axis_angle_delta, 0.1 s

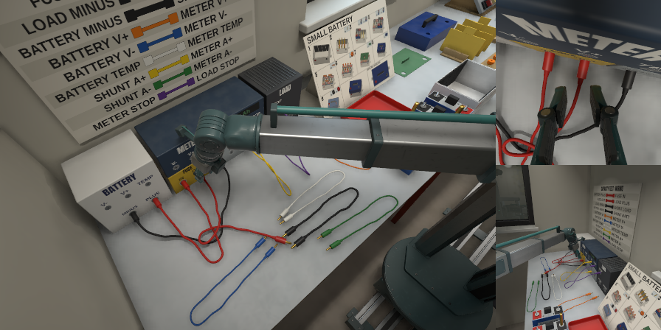R 646 -685 86, 10 -33 -94, -97 -26 -1, 29. Base. Camera 789 -234 700, -33 -51 -80, -79 61 -6

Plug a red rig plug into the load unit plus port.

position: -0.2 2.6 0.6; rotation: -0.01 -0.02 1.00 21.3; gripper: 3.1
base: 0.0 0.0 0.0
